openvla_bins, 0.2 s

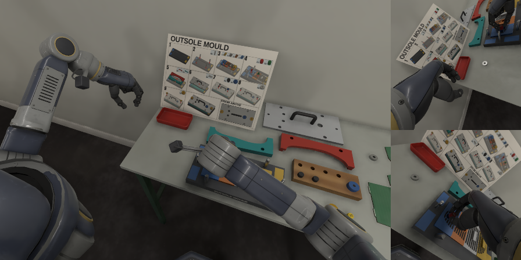R 57 96 621, 0 64 77, 21 -75 63, 8, tips 15 34 125, 24 57 126, 7 57 125, -10 43 56, -22 41 51. L -221 -90 651, 0 64 77, -91 33 -27, 24, tips 15 -27 125, 23 -66 125, 7 -66 125, -10 -40 66, -21 -39 59. Base. Camera 607, 0 -64 -77

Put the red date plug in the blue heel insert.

127 129 130 129 129 128 0 128 128 128 128 128 128 128 128 128 128 128 128 128 128 128 128 128 128 128 128 128 63 128 128 128 128 128 128 128 128 128 128 128 128 128 128 128 128 128 128
